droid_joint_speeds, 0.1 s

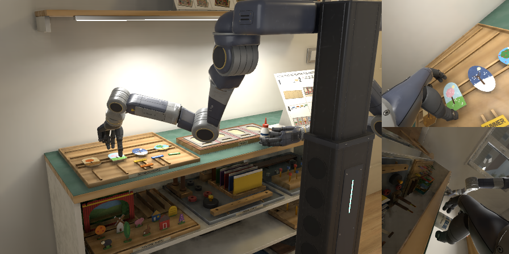R joints -33 -38 39 94 -61 68 -20, 340 -175 870, 94 33 -12, -34 94 -1, 55, tips 15 12 125, 23 82 126, 7 82 125, -10 40 66, -21 39 60. L joints -3 38 57 83 -2 -83 -55, 520 414 885, 0 0 -100, -100 1 0, 86, tips 15 4 124, 24 -97 126, 7 -97 125, -10 -40 66, -21 -39 59. Torso joints 627. Base. Camera -711 851 1337, 82 -51 -28, -53 -85 -1

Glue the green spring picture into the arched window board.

[0.05, 0.07, -0.01, -0.14, 0.11, 0.14, -0.23, 0.43, 0.000, 0.000, 0.000, 0.000, 0.000, 0.000, 0.000, 0.000, 0.000, 0.000, 0.000, 0.000, 0.000, 0.000, 0.000, 0.00, 0.00, 0.00, 0.00, 0.00, 0.00, 0.00, 0.10, 0.000, 0.000, 0.000, 0.000, 0.000, 0.000, 0.000, 0.000, 0.000, 0.000, 0.000, 0.000, 0.000, 0.000, 0.000, 0.000, 0.000, 0.000, 0.00]
